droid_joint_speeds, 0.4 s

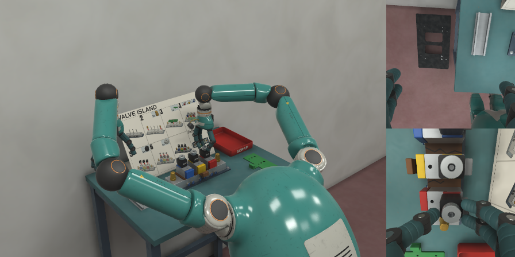R joints 149 57 -94 88 119 -92 57, 529 -99 128, 0 0 -100, 100 5 0, 28, tips 0 -23 145, 12 22 147, -12 22 146. L joints 169 86 -104 84 -61 115 -57, 470 346 260, 0 0 -100, 0 -100 0, 126, tips 0 75 145, 12 -74 147, -12 -74 147. Torso joints 321. Base. Camera -750 920 1007, 72 -54 -44, -61 -79 -3

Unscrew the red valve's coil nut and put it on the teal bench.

[0.16, -0.02, -0.26, 0.00, 0.13, 0.13, 2.00, 0.78, 0.000, 0.000, 0.000, 0.000, 0.000, 0.000, 0.000, 0.000, 0.000, -0.01, 0.00, 0.00, 0.00, 0.00, -0.01, 0.00, 0.00, 0.000, 0.000, 0.000, 0.000, 0.000, 0.000, 0.000, 0.000, 0.000, 0.002, 0.000, 0.000, 0.000]
